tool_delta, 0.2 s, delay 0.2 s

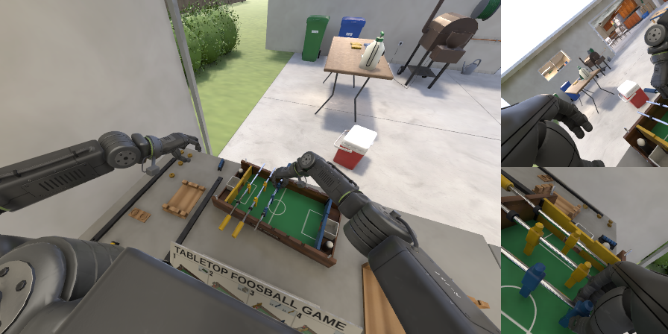R 124 611 430, -4 100 -8, -88 0 48, 9, tips 13 28 104, 20 49 105, 6 49 105, -8 36 47, -18 35 43. L -194 391 404, 27 91 30, -61 41 -68, 35, tips 13 -16 104, 20 -63 106, 5 -63 105, -8 -33 56, -18 -33 50. Base. Camera 681, 0 75 66, 100 0 0

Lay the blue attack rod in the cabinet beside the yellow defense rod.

R499500503500500500491t501519493i498490496m498491495r500499500l500500500 L500500500500500500499t500499500i500500500l500500500 B500500500
